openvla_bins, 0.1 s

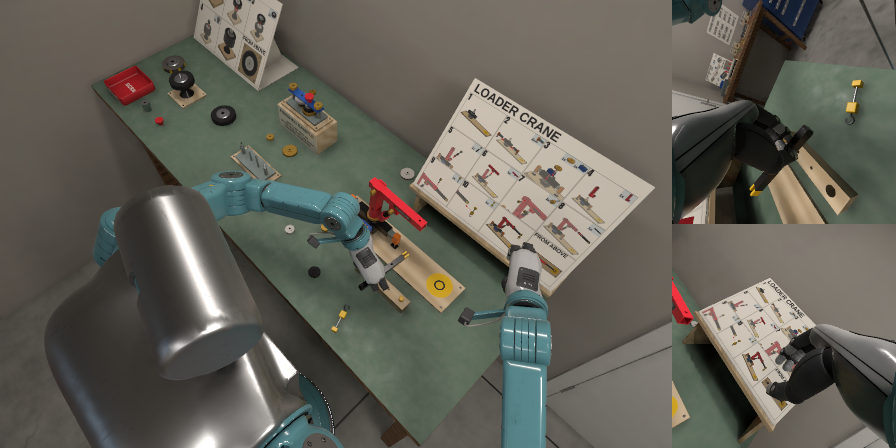R 344 89 823, 22 9 97, 32 -95 2, 30, tips 15 24 125, 24 69 125, 6 69 125. L 92 129 1028, 22 34 92, -52 -76 40, 7, tips 17 -38 123, 24 -60 124, 6 -59 124. Base. Camera 1043, 0 -52 -85

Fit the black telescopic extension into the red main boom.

119 125 137 121 120 117 79 128 128 128 128 128 128 128 128 128 128 128 128 128 128 128 0 128 128 128 128 128 128 128 128 128 128 128 128
